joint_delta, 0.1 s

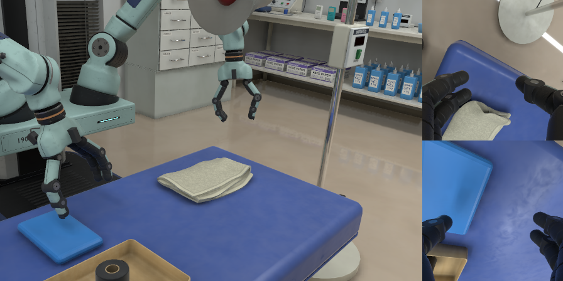R joints 43 39 49 107 -66 51 -89, 615 -248 89, 21 24 -95, -34 93 16, 124, tips 0 -74 176, 15 72 179, -15 72 178. L joints 27 19 17 111 -47 47 -147, 560 379 135, 19 -1 -98, 81 57 15, 70, tips 0 47 176, 15 -45 178, -15 -45 178. Torso joints 152. Camera 1395 -731 569, -60 71 -36, 74 66 7

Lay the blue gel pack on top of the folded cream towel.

R428500428422484623534501t500500500i500500500m500500500 L500500500500501501499499t500500500i500500500m500500500
